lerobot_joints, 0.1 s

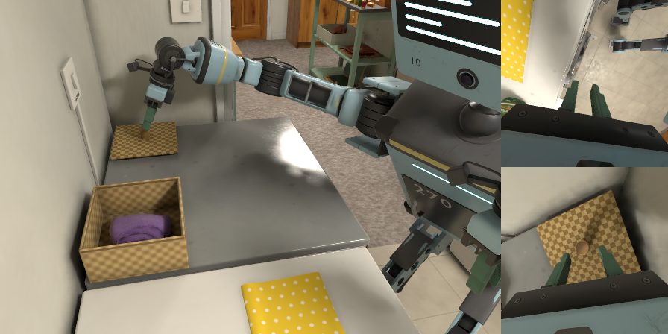R joints 137 81 -81 67 -101 86 -160, 519 -713 68, 35 -17 -92, -56 -82 -7, 53. L joints 157 42 -87 119 122 -99 155, 396 159 137, 0 -1 -100, -97 25 0, 24. Torso joints 256. Base. Camera 873 236 558, -51 -66 -55, -80 60 1
{"right_j1.pos": 137.0, "right_j2.pos": 80.5, "right_j3.pos": -80.8, "right_j4.pos": 66.8, "right_j5.pos": -100.7, "right_j6.pos": 86.2, "right_j7.pos": -160.1, "right_grip.pos": 48, "left_j1.pos": 156.9, "left_j2.pos": 42.0, "left_j3.pos": -87.0, "left_j4.pos": 118.6, "left_j5.pos": 121.9, "left_j6.pos": -98.7, "left_j7.pos": 155.4, "left_grip.pos": 22, "t1.pos": 256.4, "forward.pos": 0.0, "left.pos": 0.0, "turn_left.pos": 0.0}

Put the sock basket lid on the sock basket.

{"right_j1.pos": 135.0, "right_j2.pos": 78.8, "right_j3.pos": -81.4, "right_j4.pos": 64.1, "right_j5.pos": -100.4, "right_j6.pos": 83.5, "right_j7.pos": -160.8, "right_grip.pos": 44, "left_j1.pos": 156.9, "left_j2.pos": 42.0, "left_j3.pos": -86.9, "left_j4.pos": 118.7, "left_j5.pos": 122.0, "left_j6.pos": -98.7, "left_j7.pos": 155.4, "left_grip.pos": 22, "t1.pos": 256.4, "forward.pos": 0.0, "left.pos": -0.1, "turn_left.pos": 0.0}
